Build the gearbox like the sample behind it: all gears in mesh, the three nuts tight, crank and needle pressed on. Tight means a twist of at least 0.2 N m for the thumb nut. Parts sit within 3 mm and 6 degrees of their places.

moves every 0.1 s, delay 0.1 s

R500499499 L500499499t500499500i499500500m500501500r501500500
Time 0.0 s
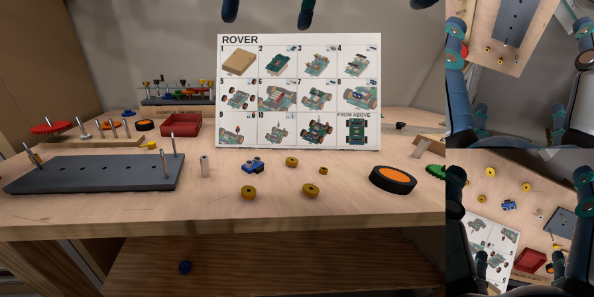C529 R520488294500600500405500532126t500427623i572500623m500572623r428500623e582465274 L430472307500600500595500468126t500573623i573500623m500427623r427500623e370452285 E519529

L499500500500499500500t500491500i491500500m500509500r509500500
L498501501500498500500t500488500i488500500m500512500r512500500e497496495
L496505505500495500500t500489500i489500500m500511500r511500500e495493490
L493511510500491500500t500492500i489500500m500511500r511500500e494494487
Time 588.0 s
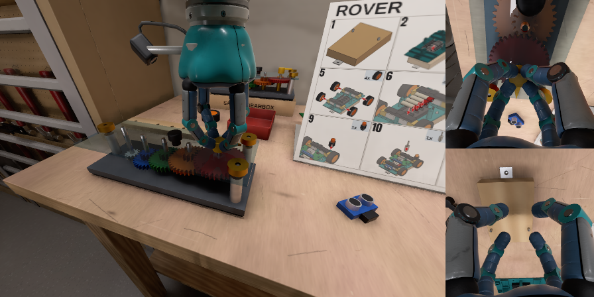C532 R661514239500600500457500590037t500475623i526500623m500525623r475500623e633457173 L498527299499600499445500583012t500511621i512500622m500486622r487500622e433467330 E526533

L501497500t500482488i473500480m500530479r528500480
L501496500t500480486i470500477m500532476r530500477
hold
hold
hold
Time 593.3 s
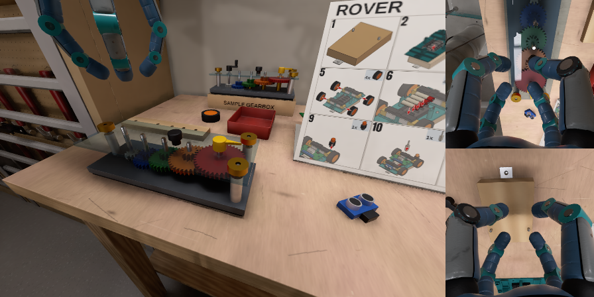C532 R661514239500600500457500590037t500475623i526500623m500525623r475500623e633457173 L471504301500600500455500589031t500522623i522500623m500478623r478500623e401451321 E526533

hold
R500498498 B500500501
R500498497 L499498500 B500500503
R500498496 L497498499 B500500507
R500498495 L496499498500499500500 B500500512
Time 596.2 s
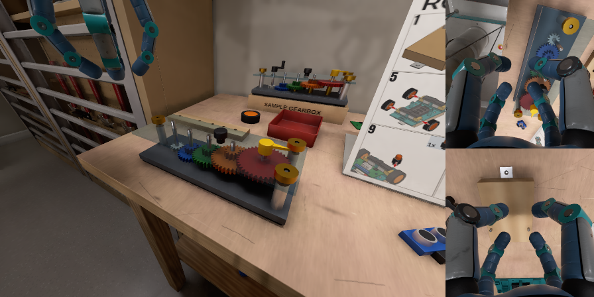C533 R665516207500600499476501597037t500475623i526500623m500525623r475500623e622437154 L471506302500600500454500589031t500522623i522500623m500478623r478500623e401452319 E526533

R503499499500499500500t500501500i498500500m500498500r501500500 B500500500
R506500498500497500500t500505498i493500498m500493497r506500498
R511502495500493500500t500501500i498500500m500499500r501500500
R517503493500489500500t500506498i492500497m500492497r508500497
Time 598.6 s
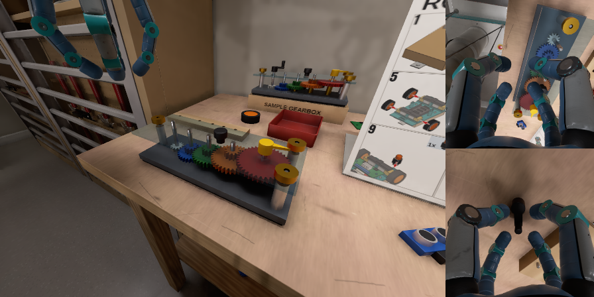C533 R702537193499600500421499561034t500476623i523500623m500523623r476500623e637463168 L472506302500600500454500589031t500522623i522500623m500478623r478500623e401452319 E526533

hold
R500499499t500498500i502500500m500502500r498500500
R500500499
R500503499500499500500
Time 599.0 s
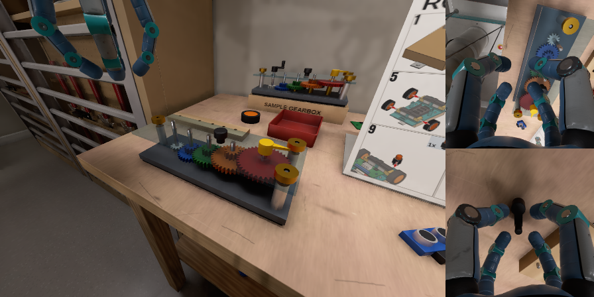C533 R702537193500600500421499561035t500475623i524500623m500524623r476500623e637463168 L472506302500600500454500589031t500522623i522500623m500478623r478500623e401452319 E526533

R501505499
R501506499
R501507499
R500507499
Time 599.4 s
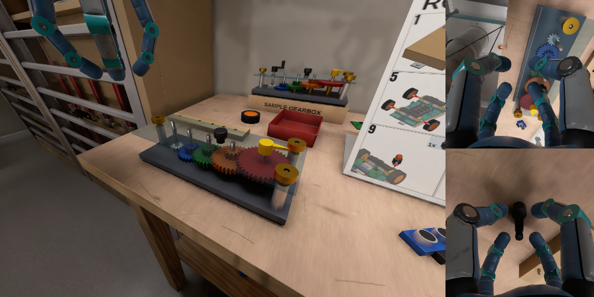C533 R702540193499600500420499560037t500474623i525500623m500525623r475500623e637465169 L472506302500600500454500589031t500522623i522500623m500478623r478500623e401452319 E526533

R500508499
R500508499
R500508500
R500507500
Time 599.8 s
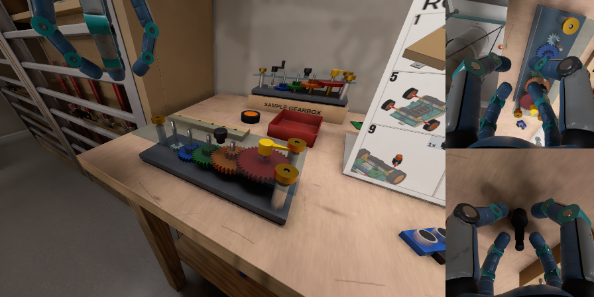C533 R703544193499600500420499560037t500474623i525500623m500525623r475500623e638467170 L472506302500600500454500589031t500522623i522500623m500478623r478500623e401452319 E526533

R499505500
R499503500
R500501500
R500500499
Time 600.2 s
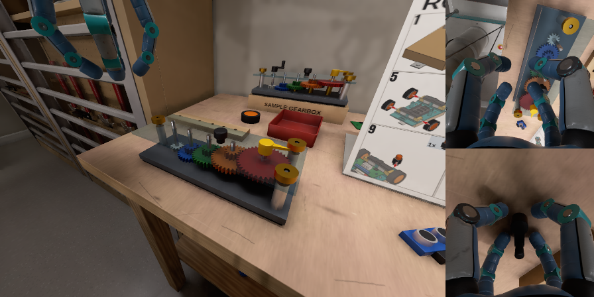C533 R702547193500600500420499560037t500474623i525500623m500525623r475500623e638469170 L472506302500600500454500589031t500522623i522500623m500478623r478500623e401452319 E526533

hold
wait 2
Rt500505500i496500500m500496500r504500500
hold
Rt500505500i496500500m500496500r504500500
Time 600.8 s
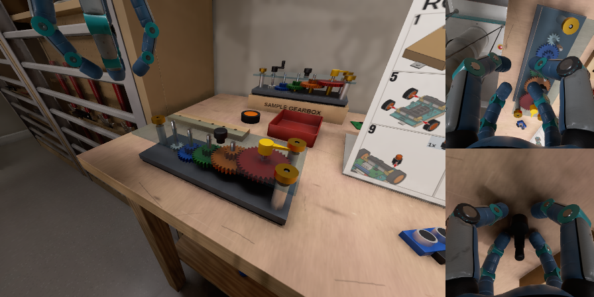C533 R703547193500600500420499560036t500475623i525500623m500525623r475500623e638469170 L472506302500600500454500589031t500522623i522500623m500478623r478500623e401452319 E526533

Rt500505500i496500500m500496500r504500500
Rt500505500i496500500m500496500r504500500
Rt500505500i496500500m500496500r504500500
Rt500505500i496500500m500496500r505500500
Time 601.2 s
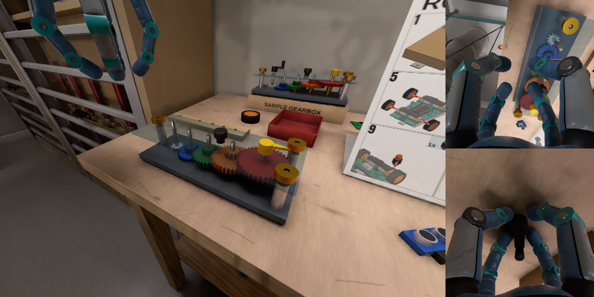C533 R703547193500600500420499560024t500482623i520500623m500520623r480500623e638469170 L472506302500600500454500589031t500522623i522500623m500478623r478500623e401452319 E526533

Rt500505500i496500500m500496500r505500500
Rt500505500i495500500m500495500r505500500
Rt500500499i495500500m500501500r501500500
Rt500499499i497500500m500500499r500500499
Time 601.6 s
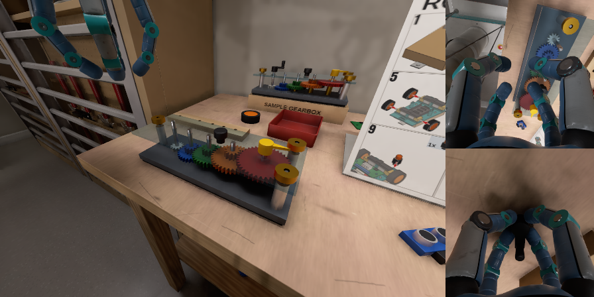C533 R703547193500600500420499560017t500487624i515500623m500517624r484500624e638469170 L472506302500600500454500589031t500522623i522500623m500478623r478500623e401452319 E526533

Rt500511495i488500494m500485493r514500493
Rt500520489i477500484m500474484r526500484
Ri476500484m500474485r526500484
Ri478500486
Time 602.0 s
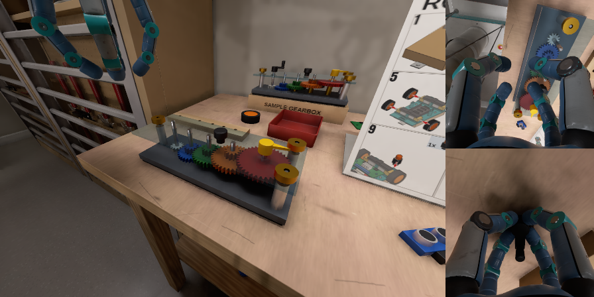C533 R703547193500600500420499560014t500489623i513500622m500516623r485500623e638469170 L472506302500600500454500589031t500522623i522500623m500478623r478500623e401452319 E526533

Ri480500487m500474484
Rt500515491
hold
hold
